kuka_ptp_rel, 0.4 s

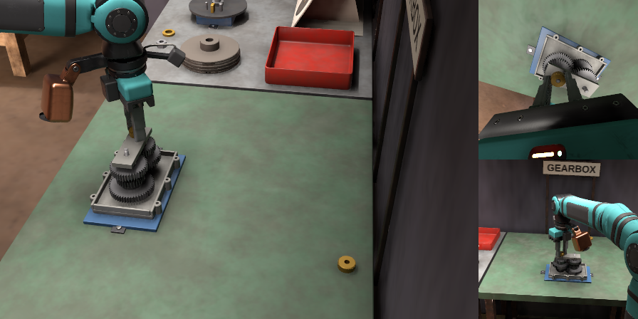R joints 13 -4 104 0 79 167, 604 -127 952, 0 0 -100, -1 -100 0, 27. Camera 379 -986 1563, 35 70 -62, 89 -46 -1

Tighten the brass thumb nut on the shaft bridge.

PTP_REL {A1 0.20, A2 -0.08, A3 -0.02, A4 0.34, A5 -0.21, A6 -0.43}
GRIP(40.6)
